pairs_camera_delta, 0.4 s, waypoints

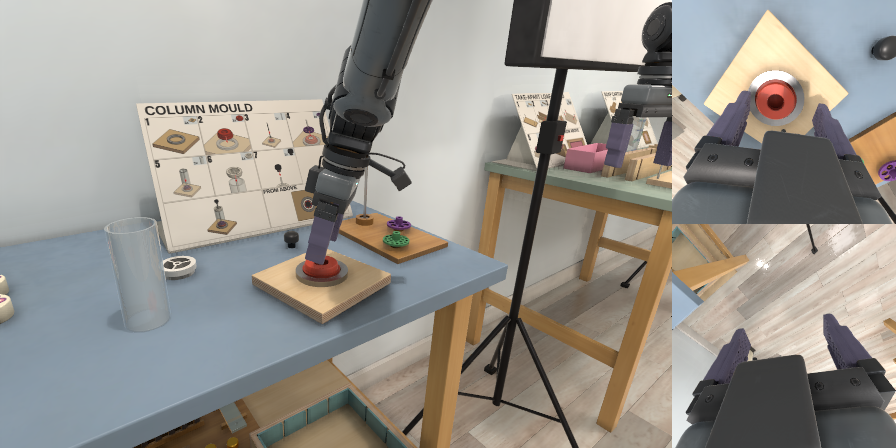R 535 -115 697, -1 94 35, 98 -6 18, 94. L -20 29 628, -24 89 38, 21 -34 92, 80. Base. Camera 320, 1 -94 -35

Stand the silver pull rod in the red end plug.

R: position x=+0 y=+0 z=+0 | L: position x=+82 y=-61 z=+123 rotation rx=+5.5 ry=+6.5 rz=+20.3 | base forward=+0 left=+0 turn_left=+0.0
